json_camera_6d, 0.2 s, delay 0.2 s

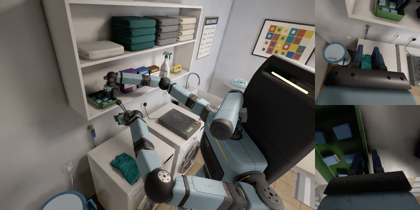R -371 -78 1277, -27 70 66, 64 -38 67, 24. L -236 75 990, -70 6 71, 64 -38 67, 24. Camera 1203, 8 -83 -55
{"right": {"position": [-0.371, -0.078, 1.277], "rotation": [-0.716, -0.604, 0.349, 0.643, -0.377, 0.667], "gripper": 0.024}, "left": {"position": [-0.236, 0.075, 0.990], "rotation": [-0.307, -0.925, -0.225, 0.644, -0.376, 0.666], "gripper": 0.024}}

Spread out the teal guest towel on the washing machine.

{"right": {"position": [-0.370, -0.084, 1.273], "rotation": [-0.715, -0.607, 0.348, 0.644, -0.376, 0.667], "gripper": 0.029}, "left": {"position": [-0.229, 0.081, 0.988], "rotation": [-0.306, -0.925, -0.225, 0.644, -0.375, 0.666], "gripper": 0.031}}
